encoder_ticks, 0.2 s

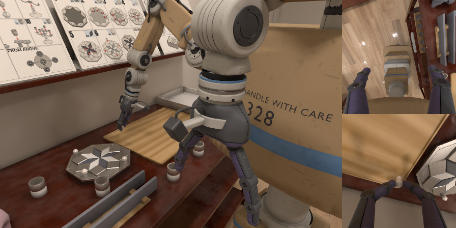R joints 24 124 -88 119 -13 -11 54, 111 -656 839, 18 -27 -95, 83 56 -1, 13, tips 0 -15 146, 0 15 146. L joints 124 -14 -89 87 -84 32 -76, 284 -32 1032, 0 0 -100, 0 -100 0, 126, tips 0 75 146, 0 -74 147. Torso joints 469. Base. Camera 513 140 1276, -59 -70 -40, -77 64 1
2320,3456,1045,3400,1901,1924,2662,13,0,-15,146,0,15,146,3464,1883,1035,3038,1097,2412,1179,126,0,75,146,0,-74,147,469,0,0,2048

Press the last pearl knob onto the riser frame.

2301,3421,1161,3423,1811,1889,2724,0,0,-9,144,0,6,142,3464,1884,1036,3039,1097,2412,1180,126,0,75,146,0,-74,147,469,0,0,2048
